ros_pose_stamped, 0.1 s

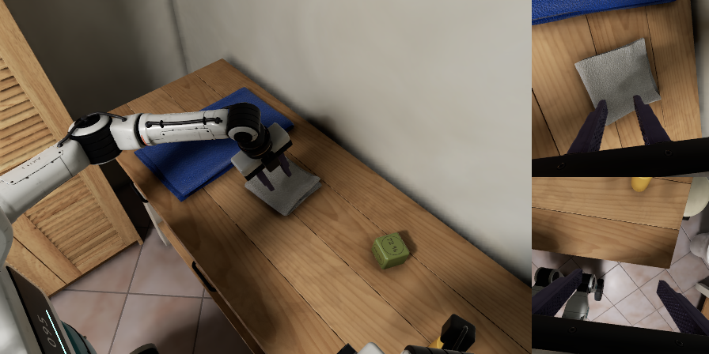R 407 -332 233, 0 0 -100, 0 -100 0, 128. L 659 149 88, 34 0 -94, 94 -8 34, 45. Camera 280 -288 813, 39 49 -78, 77 -64 -2
right_pose: {position: {x: 0.4070, y: -0.3317, z: 0.2328}, orientation: {x: -1.000, y: 0.000, z: 0.000, w: 0.001}}
right_gripper: {position: 0.1280}
left_pose: {position: {x: 0.6590, y: 0.1495, z: 0.0880}, orientation: {x: 0.725, y: 0.667, z: 0.128, w: 0.114}}
left_gripper: {position: 0.0453}

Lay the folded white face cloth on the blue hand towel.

right_pose: {position: {x: 0.4069, y: -0.3316, z: 0.2331}, orientation: {x: -1.000, y: 0.000, z: 0.000, w: 0.000}}
left_pose: {position: {x: 0.6234, y: 0.1636, z: 0.0773}, orientation: {x: 0.673, y: 0.727, z: 0.098, w: 0.091}}
